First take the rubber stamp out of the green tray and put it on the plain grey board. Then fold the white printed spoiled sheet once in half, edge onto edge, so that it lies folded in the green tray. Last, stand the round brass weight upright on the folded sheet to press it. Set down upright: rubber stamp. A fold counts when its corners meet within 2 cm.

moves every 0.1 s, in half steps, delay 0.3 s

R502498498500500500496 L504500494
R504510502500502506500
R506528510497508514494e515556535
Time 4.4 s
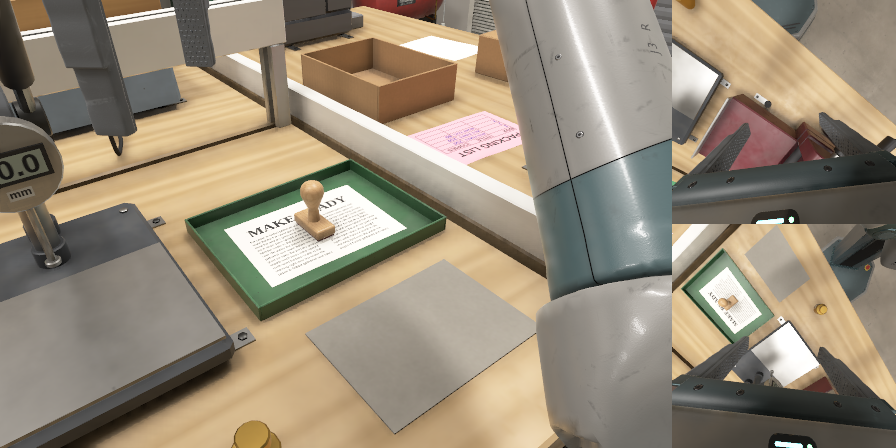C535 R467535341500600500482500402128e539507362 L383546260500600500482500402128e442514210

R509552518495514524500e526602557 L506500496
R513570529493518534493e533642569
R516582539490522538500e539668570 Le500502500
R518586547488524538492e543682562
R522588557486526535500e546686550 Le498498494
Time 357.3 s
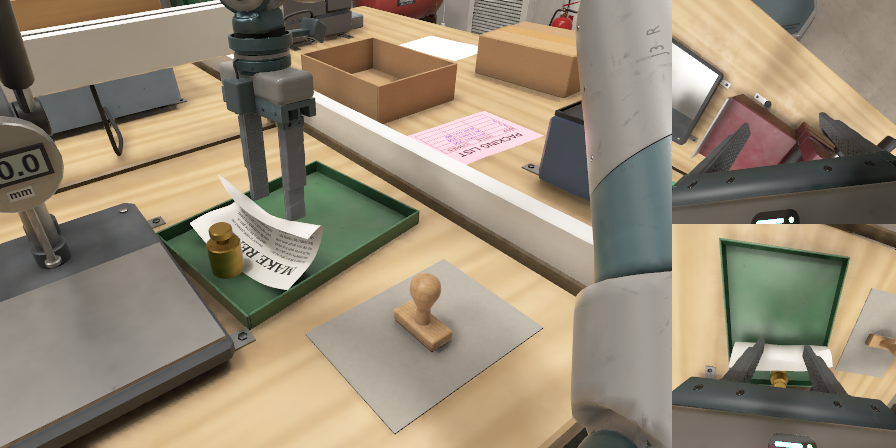C535 R478590386499600491564493423072e557509362 L383546261500600500482500402128e442514210

hold
hold
R500504496502498500500
R500510496504498500500
R498514494506496500500
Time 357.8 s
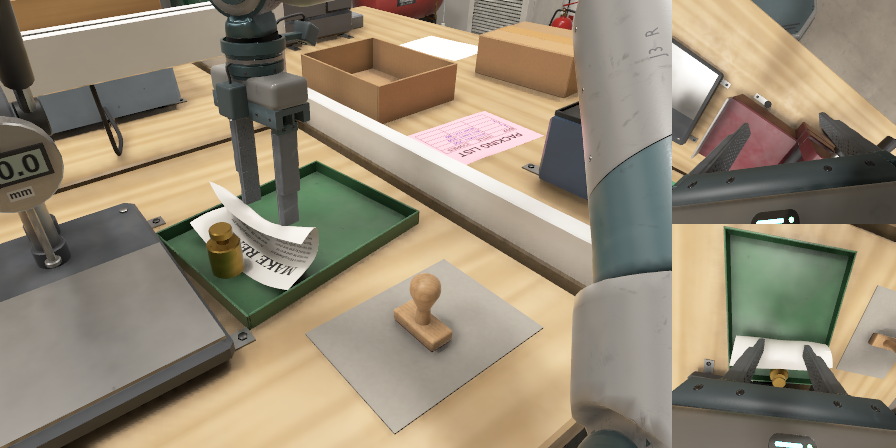C535 R477590385499600491566494425072e557510362 L383546260500600500482500402128e442514210

R498514494508496500500
R496514494508496500500
R498516496508496500500
R498516494506496498500
R498516496506496498500
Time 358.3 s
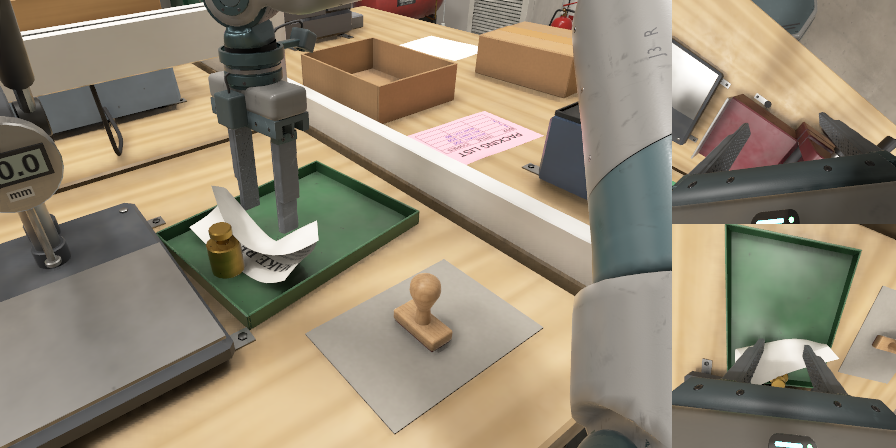C535 R476593385499600494567497426072e557510362 L383546260500600500482500402128e442514210

R498516494504496498500
R496516494504496498500
R496516494504496500500
R496514496504496500500
R498508496
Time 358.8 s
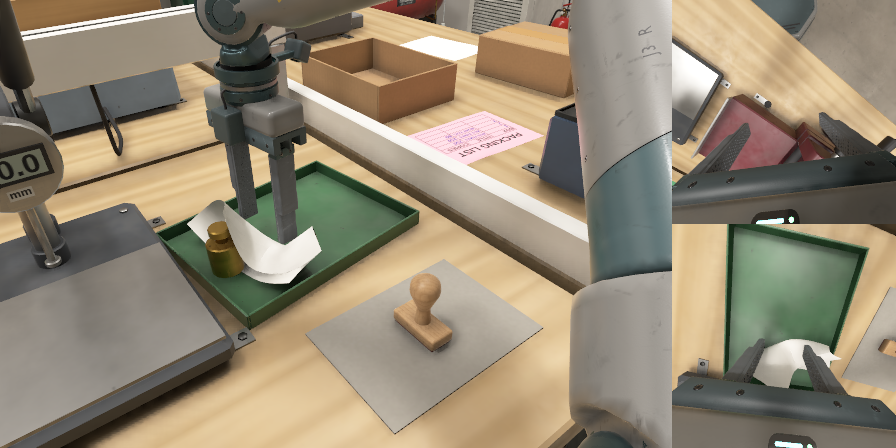C535 R475596384500600498569498428072e556509362 L383546260500600500482500402128e442514210

R500504496502498500500
hold
hold
hold
R502494498498500502500
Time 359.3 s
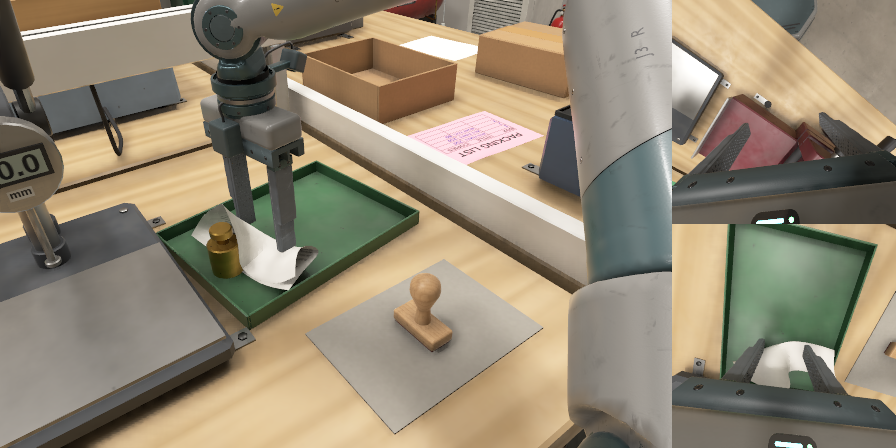C535 R475599384500600500570500429072e555509363 L383546261500600500482500402128e442514210

R502490498
R504486498496500504500
R504482498496500506500
R504480498494500506500
R504482500494500506500
R504482500494500506500
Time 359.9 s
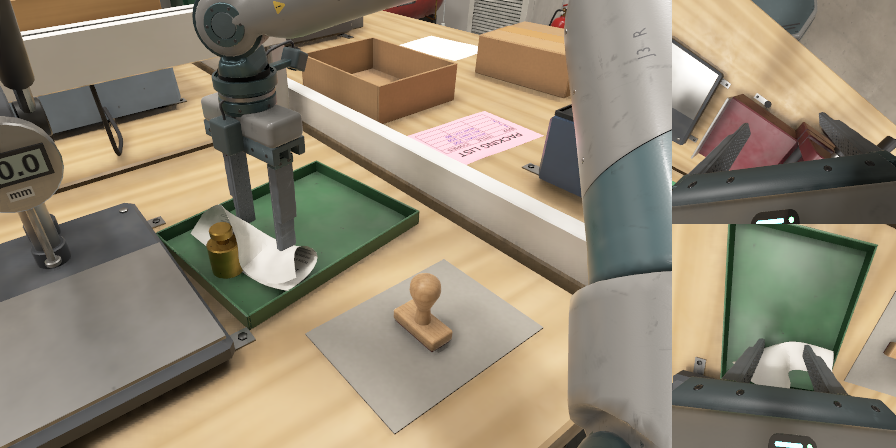C535 R475598384499600499571500429072e555510363 L383546261500600500482500402128e442514210

R504482500496500506500
R504482500496500506500
R504482500496500506500
R502486498
hold
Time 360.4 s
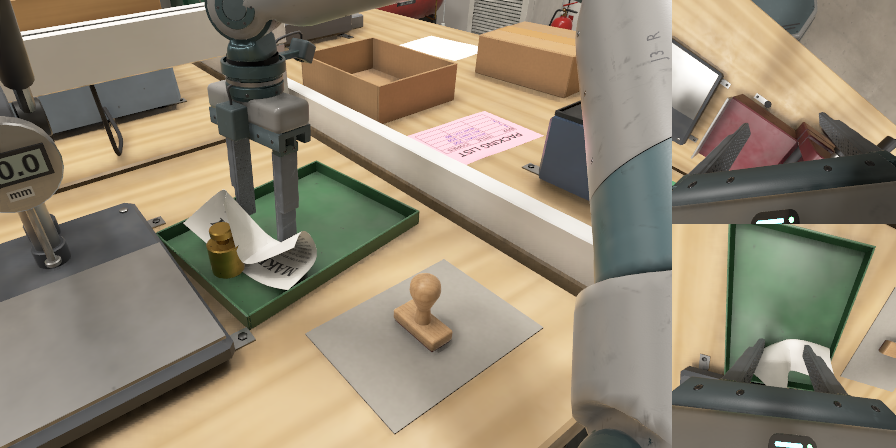C535 R475595384495600495570500429072e559511363 L383546260500600500482500402128e442514210

hold
R502496498
hold
hold
hold
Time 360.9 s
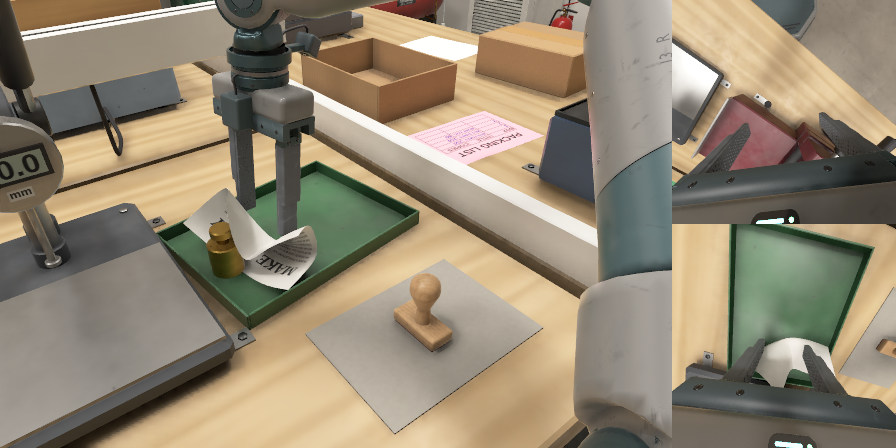C535 R475593384493599493571500429072e560512363 L383546260500600500482500402128e442514210

R508494504498500500500
R516490509494502500500
R523486515492504498500
R525484517492504498500
R527484519492506498500
R527484519492504498500
R527484519492506500500
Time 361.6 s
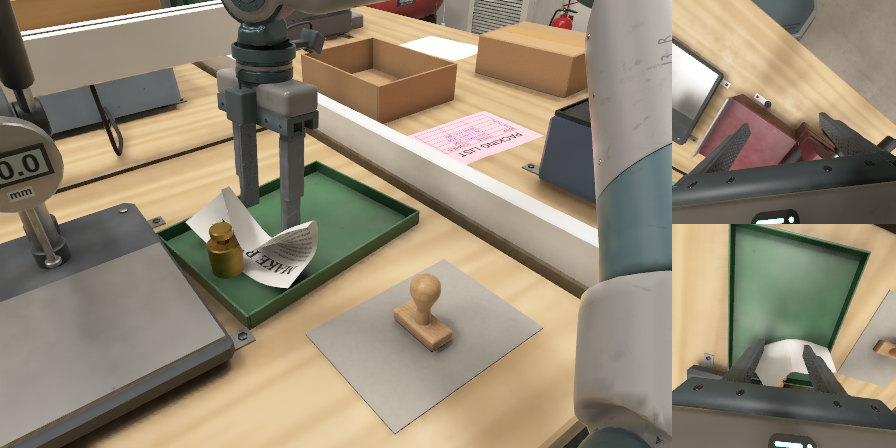C535 R477592386493599491570498429072e561513363 L383546260500600500482500402128e442514210

R527486519492506500500
R527488519492508502500
R529490519494508504500
R529490521494508504500
R529492519494508504500
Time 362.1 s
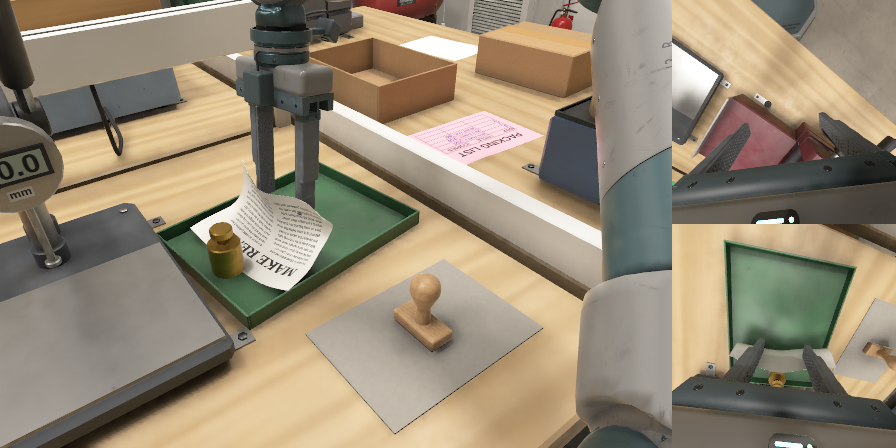C535 R482589390494599485567493426072e563514363 L383546260500600500482500402128e442514210

R529492521494508504500
R527492519494508504500
R527492519494506506500
R525490517494506504500
hold
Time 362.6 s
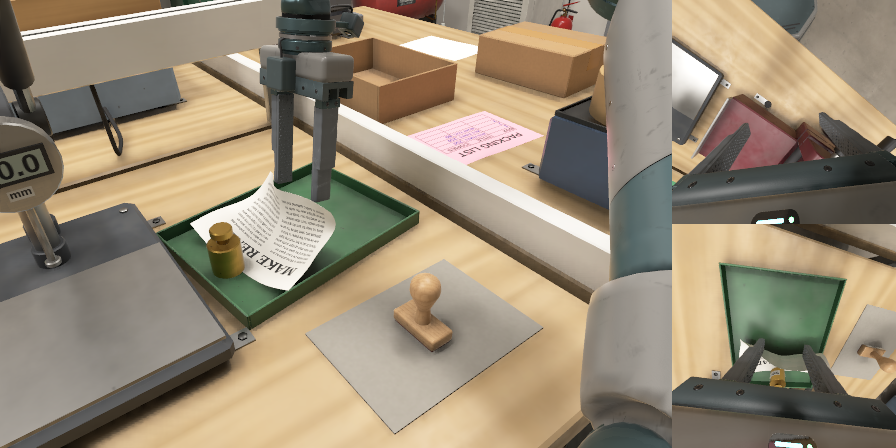C535 R487588394490598481563491423072e567516363 L383546260500600500482500402128e442514210

R512494507
hold
hold
R502498498500500502500
hold
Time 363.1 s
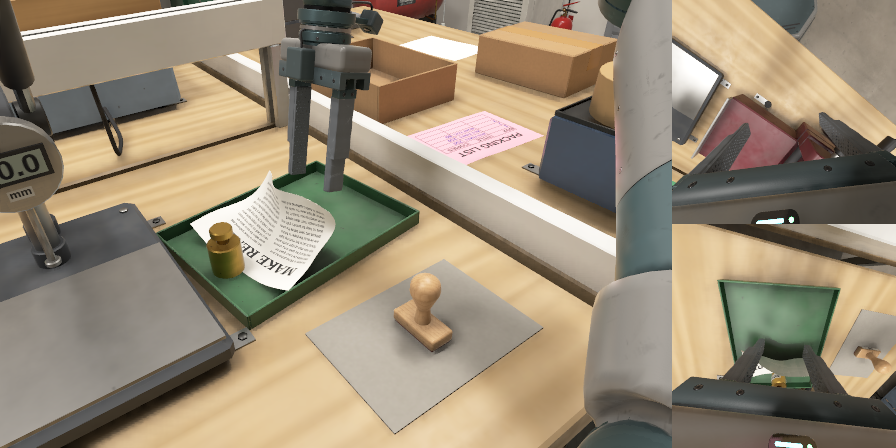C535 R491587398487597478561490421072e570517363 L383546261500600500482500402128e442514210

hold
R502496498500500500500
hold
R500498498500502498507
R494500496498510492500
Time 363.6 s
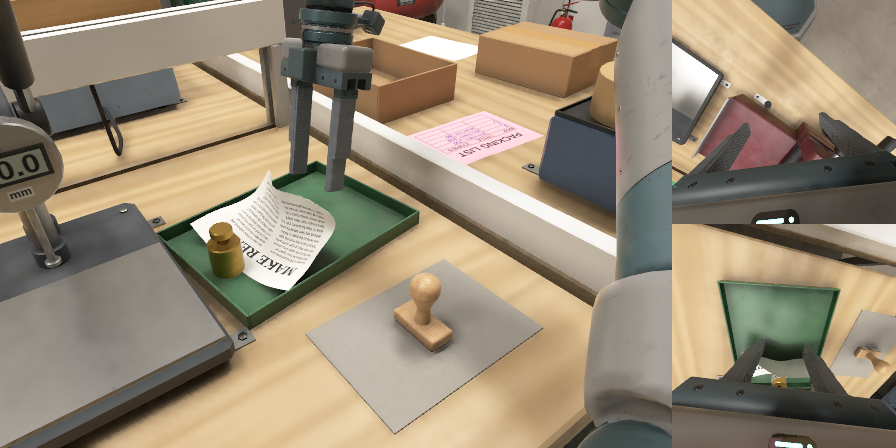C535 R491587398487597478561490421072e570517363 L383546260500600500482500402128e442514210

R490504496499518482509
R484506495497526476500
R482506495497530472505
R480506493497528472500
R480504491499524474500e430486505
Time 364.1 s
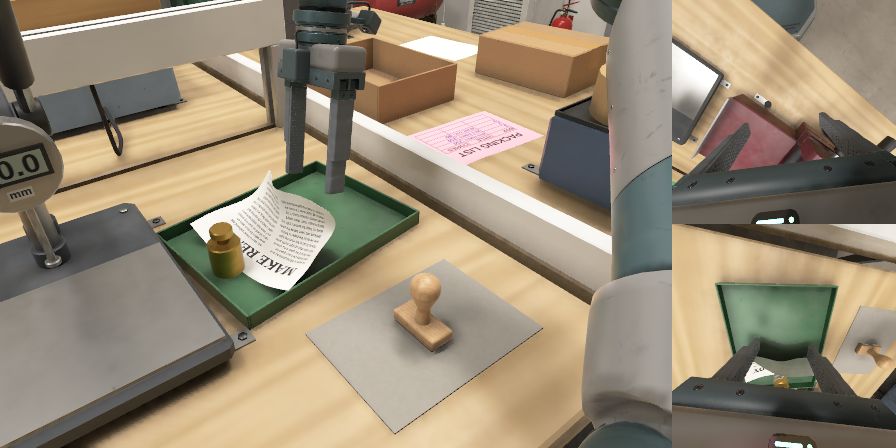C535 R490587398491597477556486418088e568516364 L383546260500600500482500402128e442514210

R481502487503516478500
R483498485505508484500
R483496483507500488500
R483494481508494492500
R483492481512488495500
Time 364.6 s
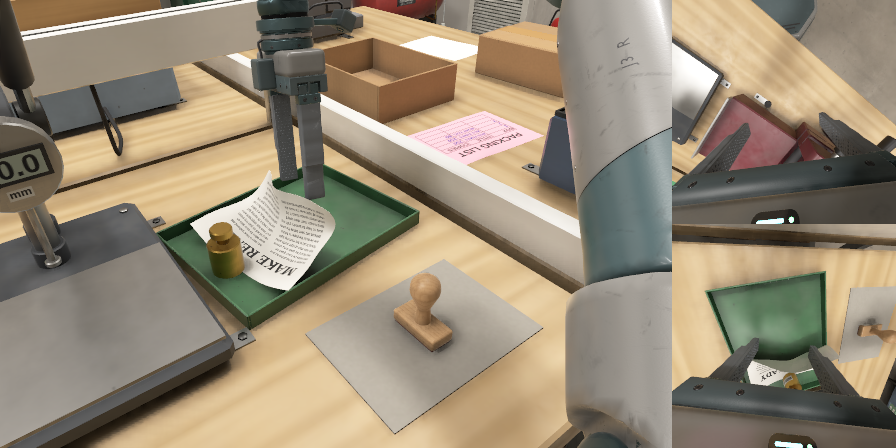C535 R486589397504597477538477411093e555512364 L383546261500600500482500402128e442514210

R483490483514484497497
R483486483514482499500
R483486483514480501500
R483488483514480503500
R483490481514480503500
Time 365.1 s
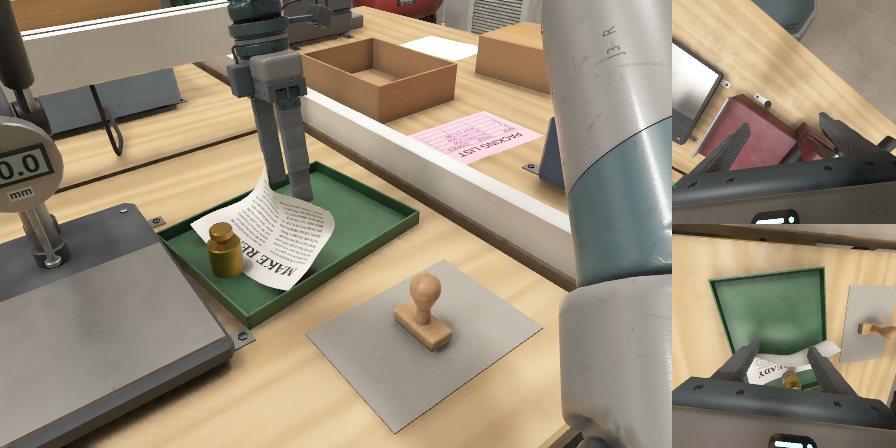C535 R482588394510598484542481411090e549508362 L383546261500600500482500402128e442515211

R481490481514480505500
R481492481512482505500
R481492483512482507500
R483492483512484505500
R489494487508488504500
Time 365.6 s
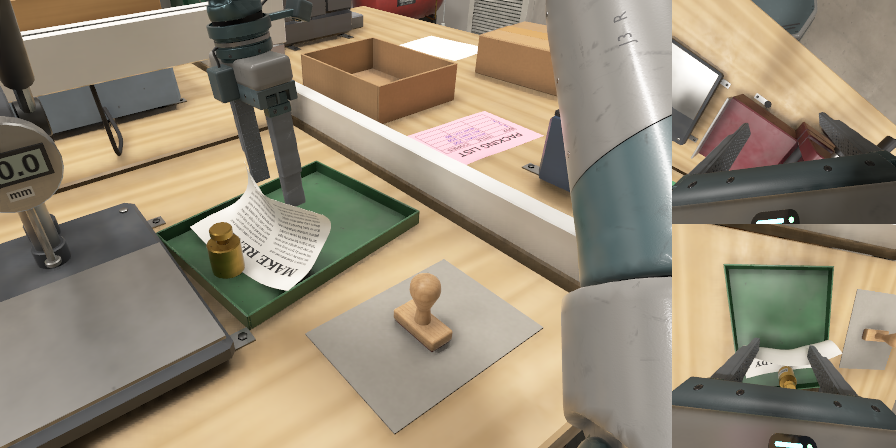C535 R479586391511599495554490416090e548504359 L383546260500600500482500402128e442515211

hold
R498496494
hold
hold
R496500494502498502500
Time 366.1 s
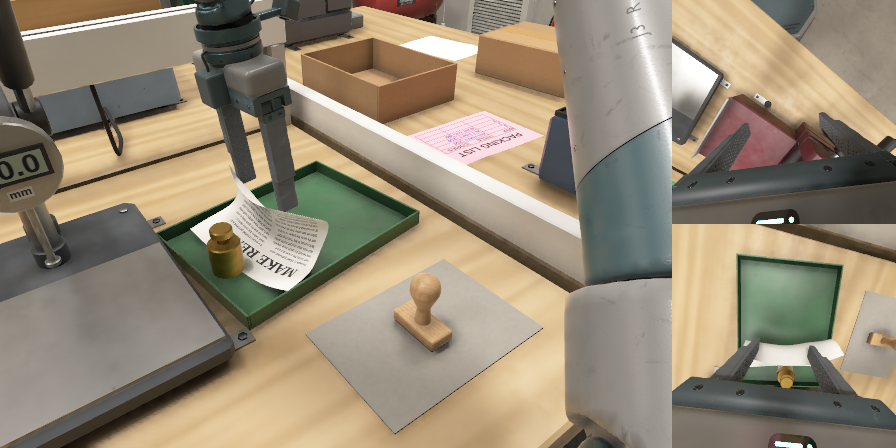C535 R476585389508600501561496421090e549502358 L383546260500600500482500402128e442515211

R492502490502494504500
R489506487502492504500
R489508487502492506500
R489510487502492504500
R491512488502492504500
R493514488500492504500
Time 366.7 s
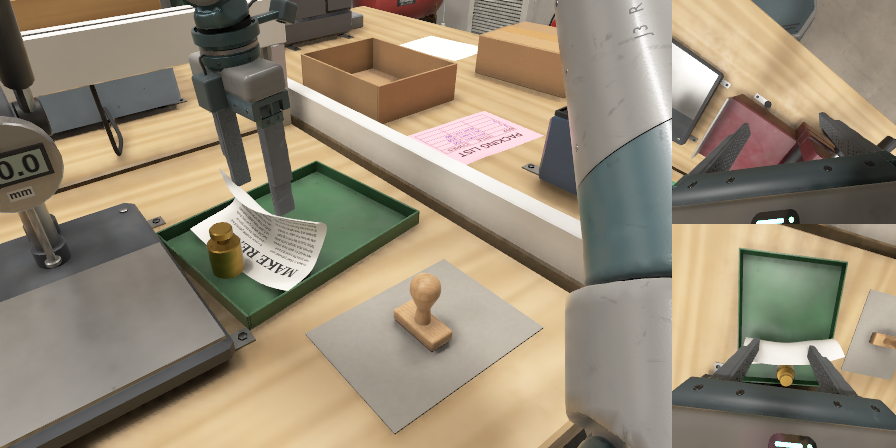C535 R474586387506600502564498423090e549502358 L383546260500600500482500402128e442515211

R492516490500492504500
R494516490498492502500
R494514492498494502500
hold
R498504496500498502500
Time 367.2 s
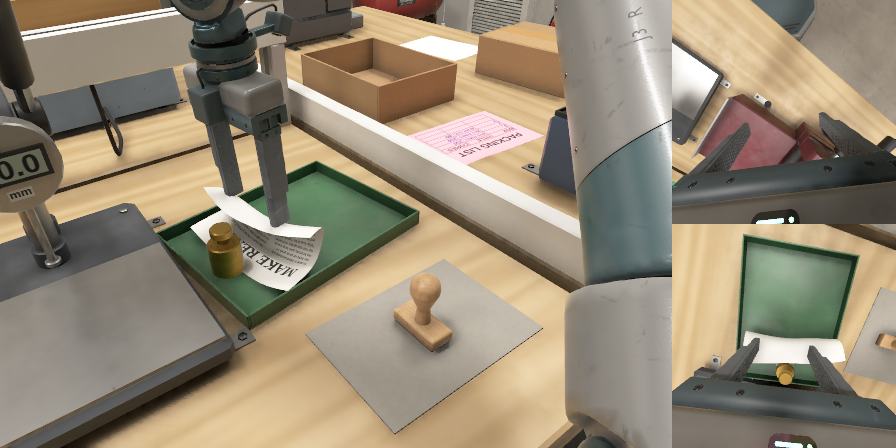C535 R472589386504600503568500426090e550503359 L383546260500600500482500402128e442515211

hold
hold
hold
R502502496
R502508496
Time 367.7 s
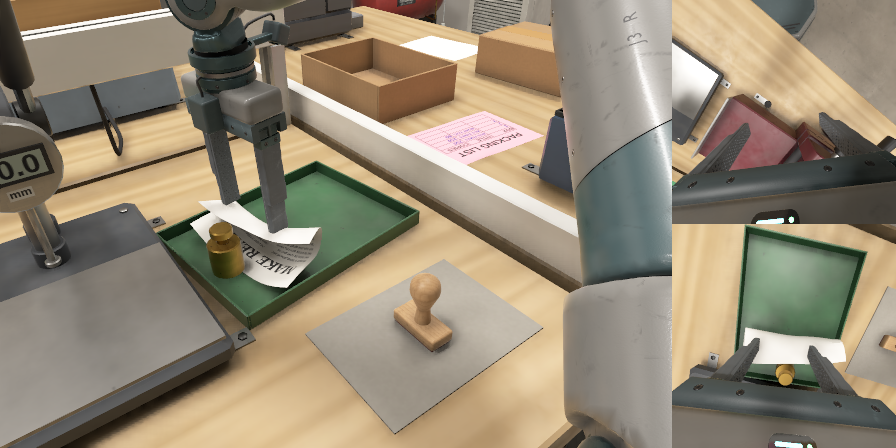C535 R471591385503600502569500428090e550504360 L383546261500600500482500402128e442515211

R502512496500502502500
R502516498498502502500
R502516498
R502516498498502502500
R502516498
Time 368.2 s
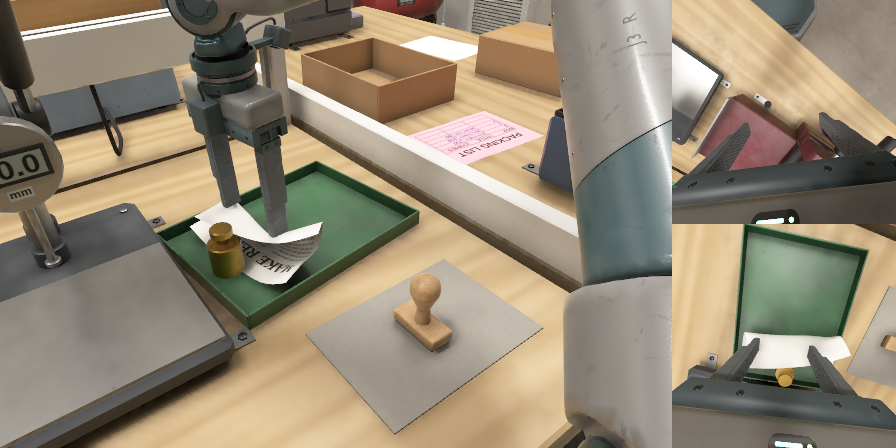C535 R472593385502600502569500428089e550505360 L383546260500600500482500402128e442515211

R500516496
R500518496500500502500
R500516494498500502500
R500516494
R500516494
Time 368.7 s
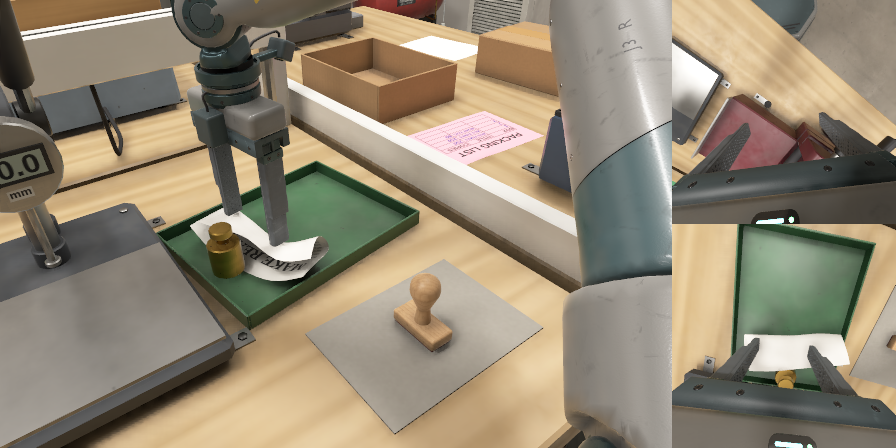C535 R471596385501600501568500427090e550507361 L383546260500600500482500402128e442515211

hold
R502508496
hold
hold
hold
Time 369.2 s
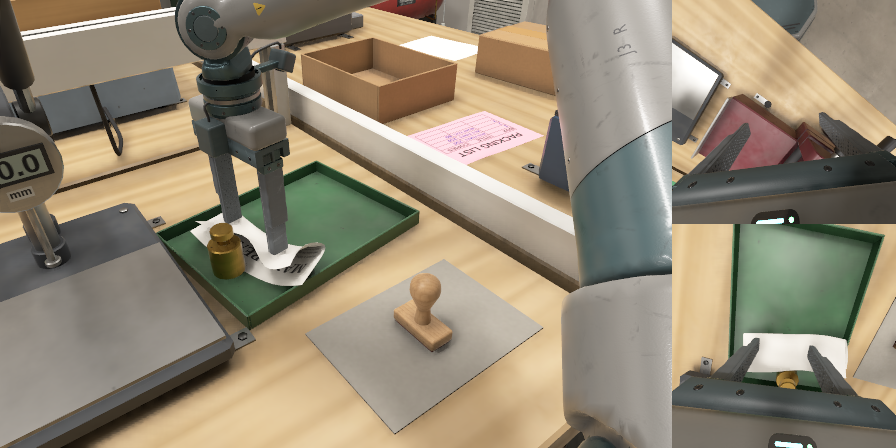C535 R471599384500600500568500427090e550508362 L383546260500600500482500402128e442515211

hold
hold
R502502500e500512508
R504504500
R504508502
R506508504
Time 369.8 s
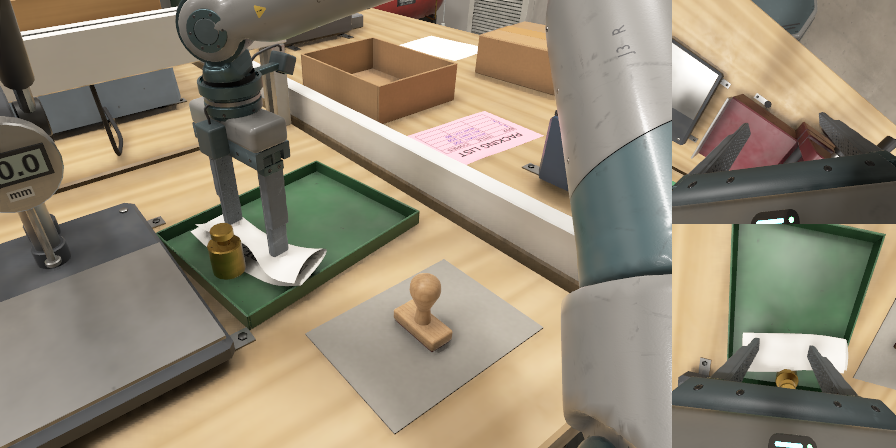C535 R471599384501600500568500427090e550508362 L383546260500600500482500402128e442515211

R506510504
R504510502
R504510500
R502512500
R502512500
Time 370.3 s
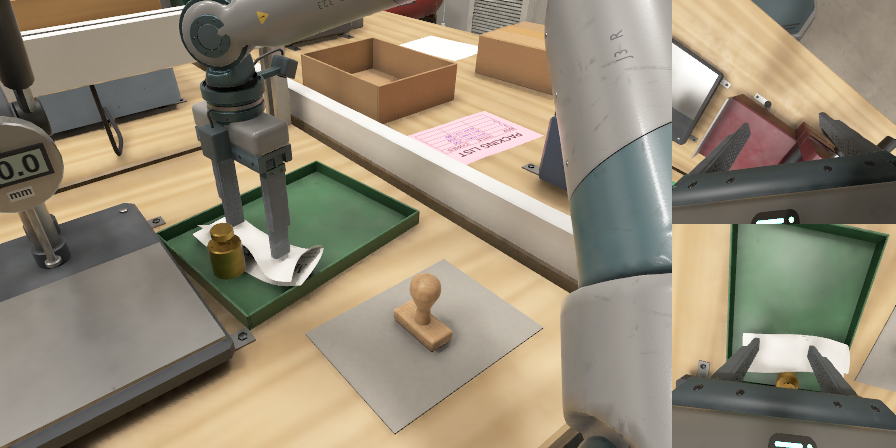C535 R472601385501600500568500427090e551510363 L383546260500600500482500402128e442514210

R502510500
R502506498
hold
hold
hold
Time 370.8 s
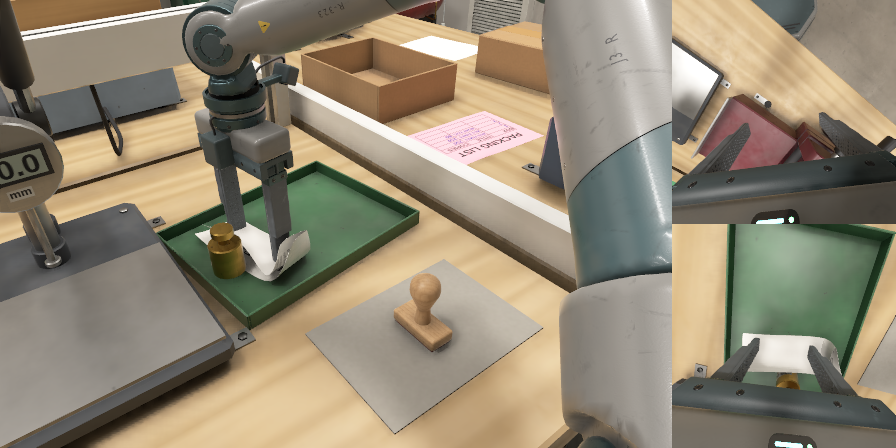C535 R472603386501600500568499427090e550511364 L383546261500600500482500402128e442514210

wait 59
R502496498
R502490498
R502486498
R502480498
R502480498
R500480498
R500480498
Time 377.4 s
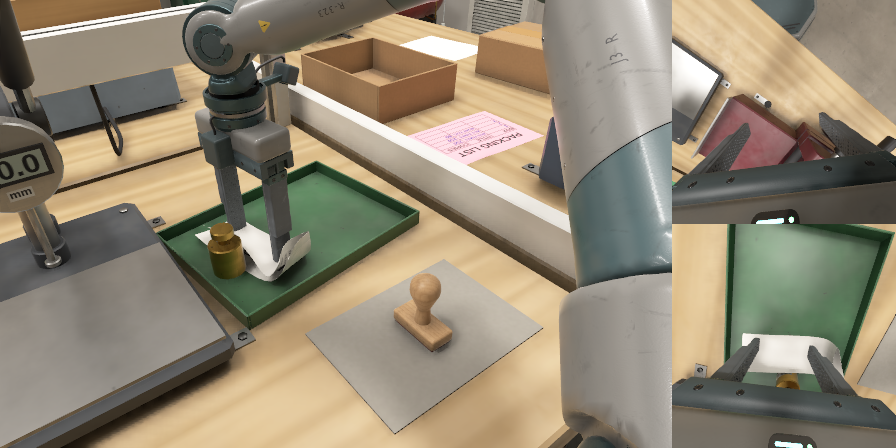C535 R472602386501600500568499427090e551510364 L383546261500600500482500402128e442514210

R500480498
R502480498
R502480498
R502480498
R502480498
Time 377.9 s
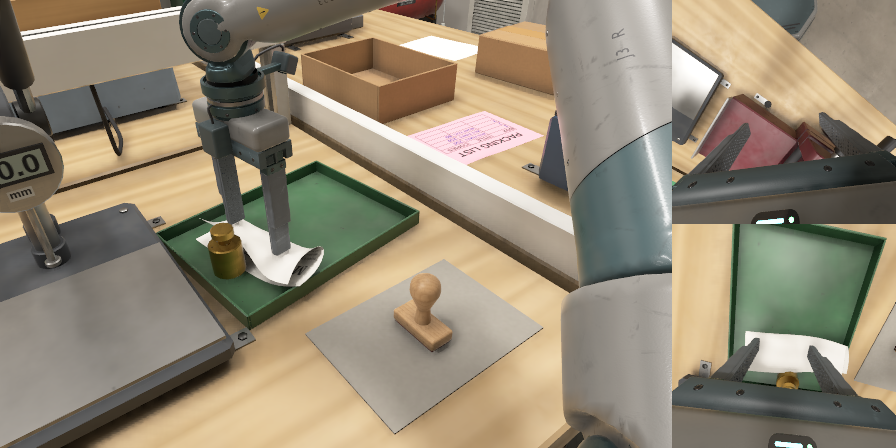C535 R472599386501600500568500427090e551509363 L383546261500600500482500402128e442514210

hold
hold
hold
hold
hold
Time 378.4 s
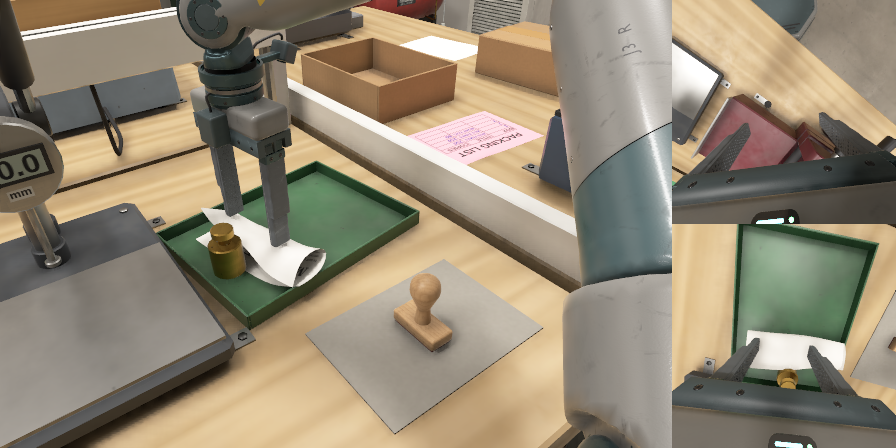C535 R472596386501600500568500427090e551508362 L383546260500600500482500402128e442514210

hold
R502492496
R502486496
R504480498
R504476498
R504476498
R504476498
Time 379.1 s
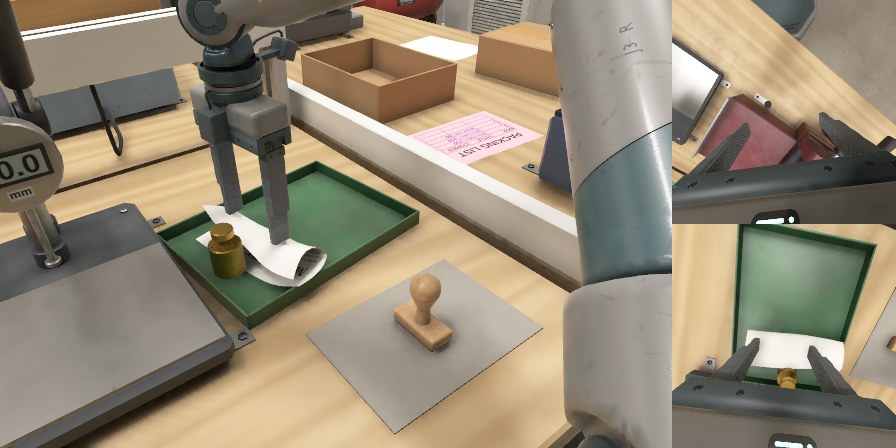C535 R472595385501600500568500427090e551508362 L383546261500600500482500402128e442514210

R506478500500502500500
R506478502
R508478502500504500500
R508478502500504500500
R508478502500504500500
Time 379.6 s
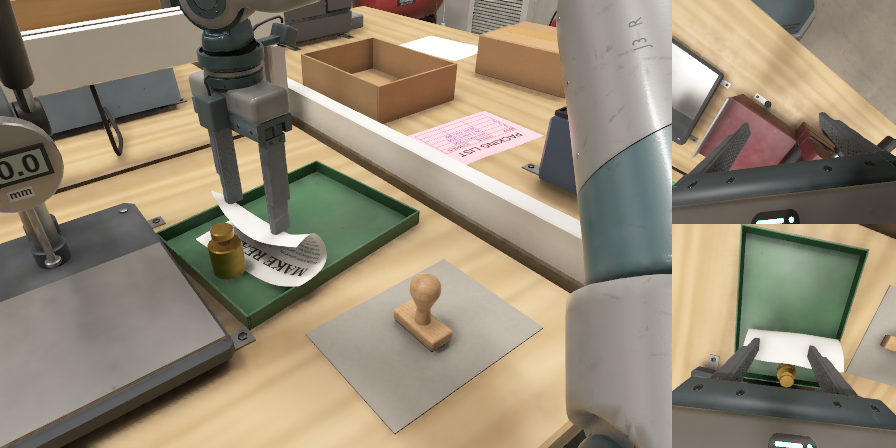C535 R472591386501600500568500427090e552506361 L383546260500600500482500402128e442514210

R508480502500504500500
R508484502
hold
hold
hold
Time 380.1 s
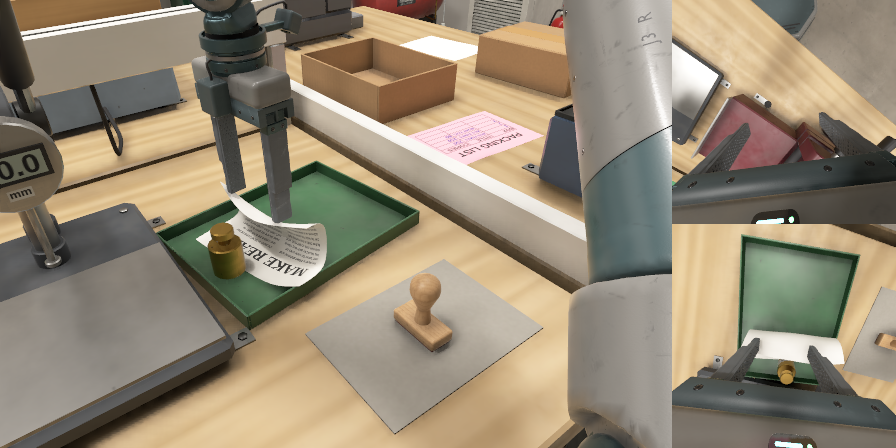C535 R473588387501600500566500425090e553505360 L383546260500600500482500402128e442514210

hold
R498502496500498500500
R496506494500494500500
R494510492500490500500
R494512492500488502500
R494512492500488502500
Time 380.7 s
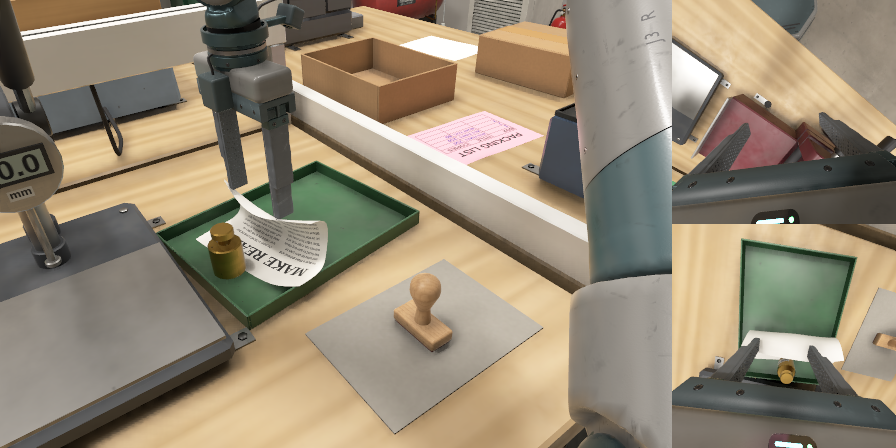C535 R474587387501600500566499425090e553504359 L383546260500600500482500402128e442514210

R494514492500488500500
R492512492502488500500
R492514492502488500500
R492514492500488500500
R494514494500488500500
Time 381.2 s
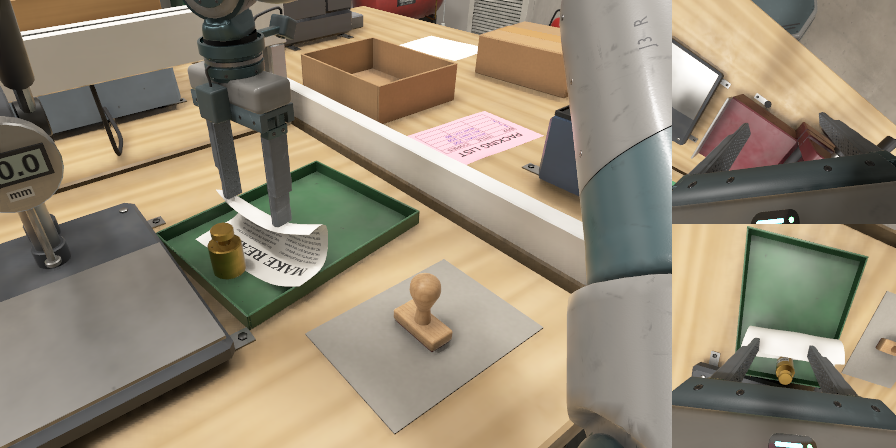C535 R472590386500600500572499430090e553506361 L383546261500600500482500402128e442514210

R494514494498490500500
R494514494498490500500
R494514492498490498500
R494514492498490498500
R496514492498492496500
